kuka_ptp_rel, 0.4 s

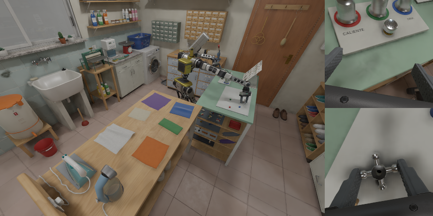R joints 73 98 -97 51 -90 67 69, 170 -801 872, -12 -27 -95, -92 39 0, 58. L joints 85 5 -93 56 -48 54 115, 519 -142 952, -11 -77 -63, -99 14 0, 110. Torso joints 389. Base. Camera -1332 -1322 1797, 44 64 -63, 83 -56 1

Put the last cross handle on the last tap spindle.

R: PTP_REL {A1 1.02, A2 3.13, A3 9.24, A4 4.49, A5 -6.79, A6 8.01, A7 0.99}
R: GRIP(52.5)
L: PTP_REL {A1 -0.02, A2 0.08, A3 0.01, A4 0.08, A5 0.01, A6 -0.02, A7 -0.02}
